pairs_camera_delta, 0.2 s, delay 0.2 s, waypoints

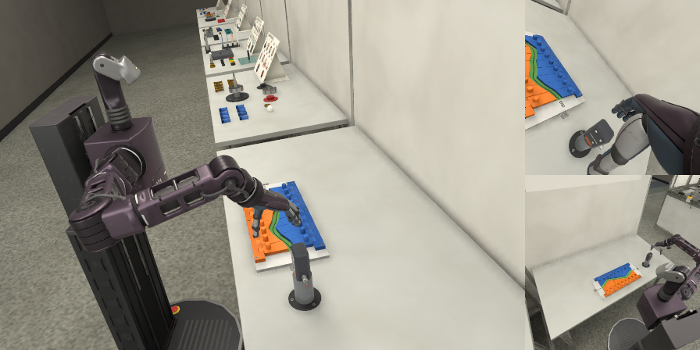R 27 117 935, 11 87 49, 88 -31 35, 80, tips 13 -8 104, 18 85 105, 3 86 105, -10 86 102, -23 84 88. Base. Camera 773, -13 -87 -47

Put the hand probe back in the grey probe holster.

done
